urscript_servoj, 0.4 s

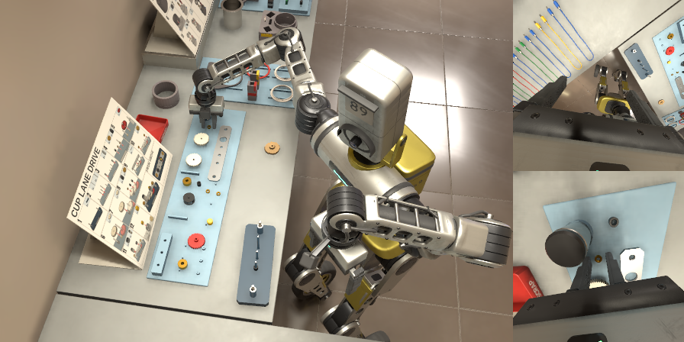R joints 92 115 -108 103 -94 74 -66, 208 -576 24, 0 0 -100, -81 58 0, 27. L joints -10 147 45 85 148 -109 35, 331 232 474, 0 0 -100, 0 -100 0, 110. Torso joints 427. Base. Camera 714 584 1482, -30 -50 -81, -85 52 -1
servoj([1.6070, 2.0125, -1.8839, 1.7901, -1.6470, 1.2997, -1.1583]) # right
rq_move(193) # right
servoj([-0.1674, 2.5576, 0.7808, 1.4864, 2.5782, -1.9098, 0.6081]) # left
rq_move(0) # left
set_torso([0.427])
set_base([0.000, 0.000, 0.0000])

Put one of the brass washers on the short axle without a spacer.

servoj([1.6050, 2.0108, -1.8892, 1.7906, -1.6483, 1.2918, -1.1566]) # right
set_base([0.000, 0.000, 0.0001])
